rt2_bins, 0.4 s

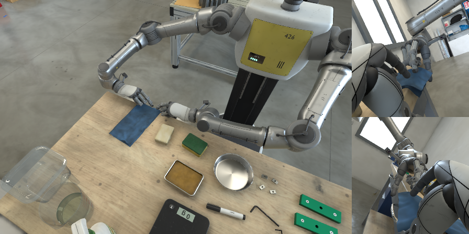R 433 -463 -5, -1 65 -76, 13 76 64, 46, tips 12 8 134, 16 93 135, 7 47 80, -11 43 72. L 434 -352 -1, -6 -65 -76, -27 74 -62, 48, tips 11 -7 134, 16 -95 135, 7 -47 80, -11 -44 72. Camera 948 -49 759, -54 -26 -80, -44 90 1

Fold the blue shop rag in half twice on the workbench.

0 124 127 139 128 128 128 159 128 132 128 128 124 128 127 128 128 128 128 128 128 128 128 128 128 128 136 128 128 128 128 128 128 128 128 128 128 128 128
